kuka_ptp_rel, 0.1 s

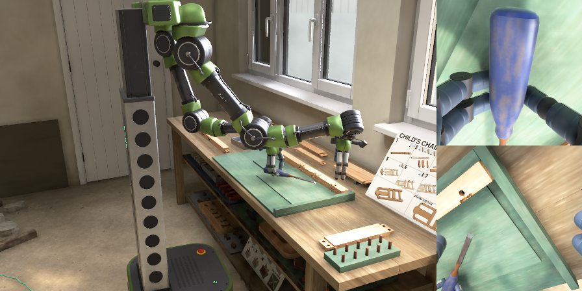R joints 29 31 74 51 -107 102, 601 -397 156, -2 18 -98, -42 -89 -16, 116, tips 0 -68 146, 12 66 147, -12 66 147. L joints -48 12 86 -39 -83 -95, 472 -116 48, 10 -14 -99, 83 55 0, 22, tips 0 19 144, 12 -21 146, -12 -20 146. Torso joints 591. Base. Camera -260 -1716 774, 26 91 -32, 96 -28 -3

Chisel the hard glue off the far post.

R: PTP_REL {A1 -1.37, A2 -0.98, A3 1.74, A4 0.01, A5 0.57, A6 1.47}
R: GRIP(109.6)
R: SET_thumb({thumb_x 0.0, thumb_y 1.8, thumb_z 0.2})
R: SET_index({index_x 0.0, index_y -1.6, index_z 0.1})
R: SET_middle({middle_x 0.0, middle_y -2.5, middle_z 0.1})
L: PTP_REL {A1 0.79, A2 -0.12, A3 1.37, A4 0.65, A5 -0.79, A6 -2.13}
L: GRIP(7.4)
